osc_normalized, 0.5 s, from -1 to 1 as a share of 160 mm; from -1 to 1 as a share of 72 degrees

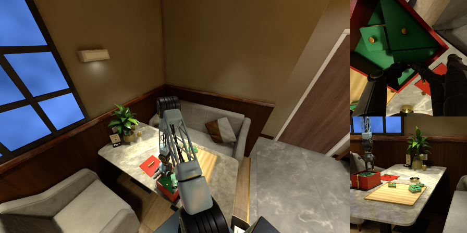R 549 -147 134, 0 0 -100, 60 80 1, 9, tips 0 -16 176, 30 104 173, 0 16 178, -30 105 173. Base. Camera 11 150 1172, 67 -50 -55, -60 -80 0

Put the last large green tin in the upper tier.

[-0.001, -0.007, 0.085, 0.000, 0.000, 0.000, 0.77, 0.000, -0.021, -0.001, 0.000, 0.000, 0.000, 0.000, 0.026, -0.003, 0.000, 0.000, 0.000, 0.000, 0.000, 0.000]
